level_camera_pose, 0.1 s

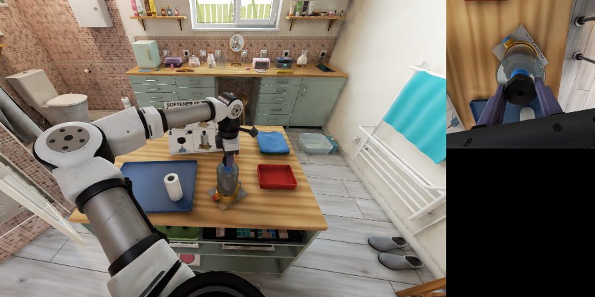R 19 441 455, 0 100 0, 19 0 -98, 43. Base. Head -6 40. Camera 657, 0 64 77, 100 0 0
R505610364500600500519500402043 B500500500 E500500

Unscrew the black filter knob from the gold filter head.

R505610364500600500518500402054 E499500
